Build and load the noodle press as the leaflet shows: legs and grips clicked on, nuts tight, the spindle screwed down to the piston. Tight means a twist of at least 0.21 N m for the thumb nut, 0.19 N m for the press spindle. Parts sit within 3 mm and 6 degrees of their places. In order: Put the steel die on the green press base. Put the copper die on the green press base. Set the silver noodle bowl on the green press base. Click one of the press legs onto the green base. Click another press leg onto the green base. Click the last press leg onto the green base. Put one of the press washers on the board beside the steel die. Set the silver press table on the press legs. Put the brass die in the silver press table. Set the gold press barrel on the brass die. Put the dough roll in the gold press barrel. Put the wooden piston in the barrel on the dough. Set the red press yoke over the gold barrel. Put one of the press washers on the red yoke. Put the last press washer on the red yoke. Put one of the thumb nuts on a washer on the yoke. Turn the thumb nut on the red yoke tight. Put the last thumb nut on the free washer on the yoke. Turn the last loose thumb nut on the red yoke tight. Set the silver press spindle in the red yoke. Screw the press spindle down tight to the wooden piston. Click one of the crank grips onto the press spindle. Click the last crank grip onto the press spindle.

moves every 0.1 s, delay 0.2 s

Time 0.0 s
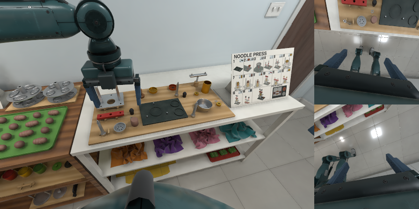C544 R624571302501600500600499509110e635523229 L473564321500600499599500510110e406508288

hold
B503498504
B510493516
B520486531
B530479546
B539474557
B544471565
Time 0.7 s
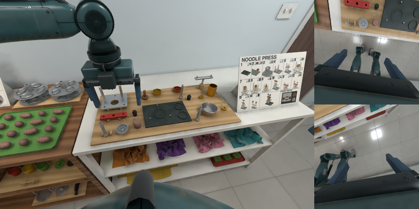C544 R624571302501600500600499509110e635523229 L473563321500600500599500510110e406508289

B546470568
B545470568
B542472563
B536476555
B528481544
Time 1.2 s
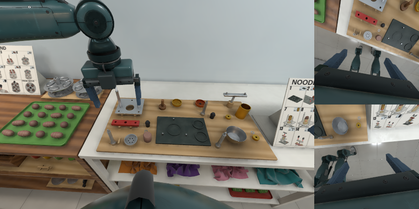C544 R623571302501600500600499509110e635523229 L473564321500600499599500510110e405508288

B519487530
B509494514
hold
hold
hold
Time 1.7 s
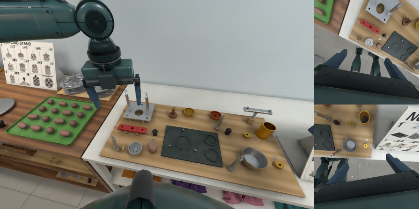C544 R624571302501600500600499509110e635523229 L473564321500600499599500510110e405508288

hold
hold
hold
L493499500500512500500
L485498500500524500500
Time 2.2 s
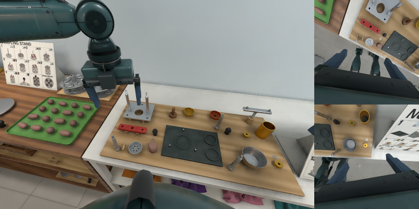C544 R624571302501600500600499509110e635523229 L473564321500600499599500510110e406508288

L480497500500532500500
L478497499500536501500
L478496499500537501500e484506490
L478496500500537500500e485505489
L478496500500537500500e485506489
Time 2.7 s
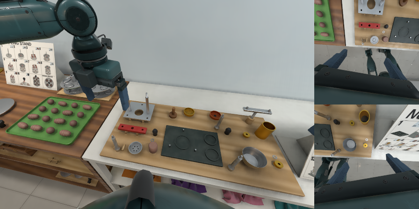C544 R624571302501600500600499509110e635523229 L463562321500600500589500454110e398512284

L478497500500538501500e486507490
L478497500500538501500e486508490
L478497500500537500500e486508489
L479496500500537500500e487505488
L479497499500535501500
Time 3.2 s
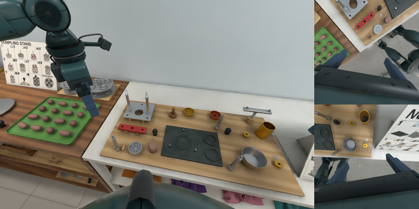C544 R624571302501600500600499509110e635523229 L452560321500600500544500410110e391515280

L483497500500529501500
L488498500500521500500
L494499500500511500500
hold
hold
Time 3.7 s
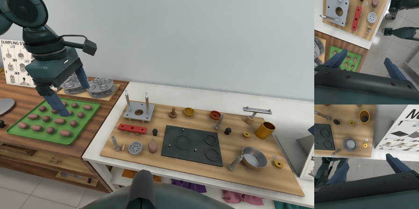C544 R624571302501600500600499509110e635523229 L443559320500600500493500400110e386518274

L500500500500500500500
R500501501
R500502503500498499500
R499504505501495498500
R499505509502493497500
R498507512502491496500
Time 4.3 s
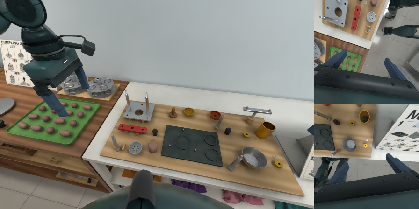C544 R624571303502600500599498511110e635524230 L443559320500600500493500400110e386518274

R497509515503488494500
R496510518504485493500
R494510522504483492500
R492511526505480491500
R488511529506478490500
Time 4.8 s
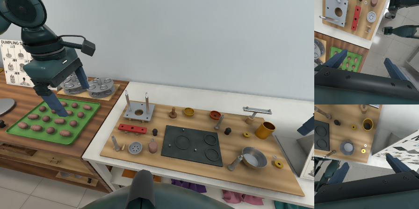C544 R622576311511599507594487532110e636527236 L443559320500600500493500400110e386518274

R485510531507476489500
R481509534508473488500
R476508537509471487500
R470506539510469486500
R463502541511467485500
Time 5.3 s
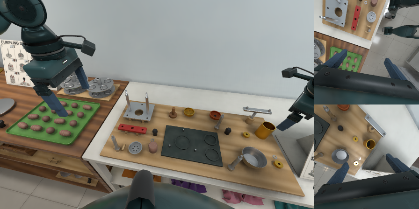C544 R615581326523594524570467563110e637533246 L443559320500600500493500400110e386518274

R455498541512465484500e494518530
R447495540514464483500
R439489537517463482500
R431485532519462482500
R424478526521462481500
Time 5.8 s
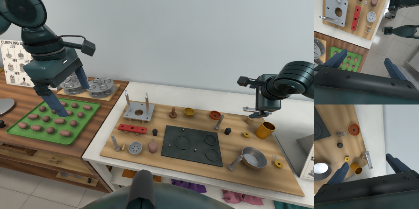C544 R590581349521576561501437578110e632545265 L443559320500600500493500400110e386518274

R417472518524463480500
R414465510527464482500
R424460509528470491500
R438457512526475502500
R447457510523476508500
